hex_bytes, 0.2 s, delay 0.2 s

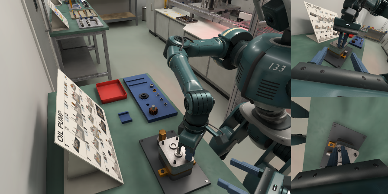R 135 528 425, 0 100 -1, -56 -1 -83, 12. L 222 494 333, -75 13 65, 66 1 75, 75. Base. Camera 631, -1 57 82, 100 2 0

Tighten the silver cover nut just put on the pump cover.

8008008008007FF83BC05800800800800800800518800800800
